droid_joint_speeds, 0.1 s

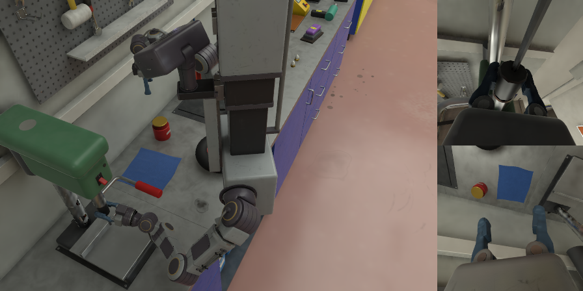R joints 168 2 -38 87 -39 -81 0, 345 -376 1408, 0 0 -100, 0 100 0, 72. L joints 47 21 92 87 -57 23 -141, 529 34 1171, 94 -28 20, 29 96 1, 34. Torso joints 672. Base. Camera 106 796 2245, -2 -70 -72, -100 6 -4

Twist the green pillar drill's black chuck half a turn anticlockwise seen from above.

[0.00, 0.00, 0.00, -0.01, 0.00, -0.01, 0.00, 0.00, -0.12, -0.60, 0.11, -0.47, -0.71, 0.24, -0.64, 1.00, -0.001, 0.000, 0.000, 0.00]
